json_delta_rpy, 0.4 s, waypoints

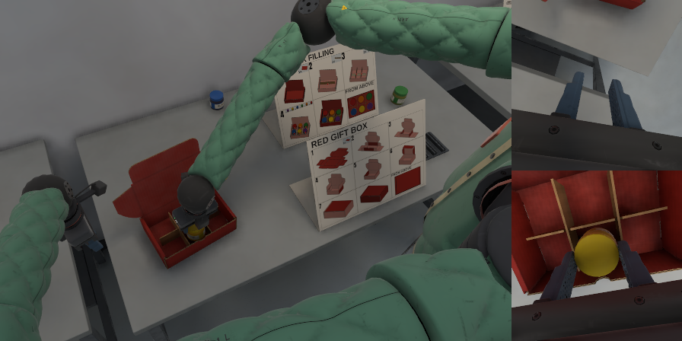R 672 197 90, 19 -6 -98, -31 -95 0, 52. L 774 423 217, -4 -13 -99, -95 31 0, 32. Base. Camera 227 562 1076, 34 -50 -80, -80 -60 4

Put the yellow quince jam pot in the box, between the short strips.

{"right": {"position": {"x": 0.3, "y": -0.1, "z": -20.1}, "rotation": {"roll": 0.0, "pitch": -0.1, "yaw": 0.0}, "grip": 0.38}, "left": {"position": {"x": -0.1, "y": 0.1, "z": 0.0}}}
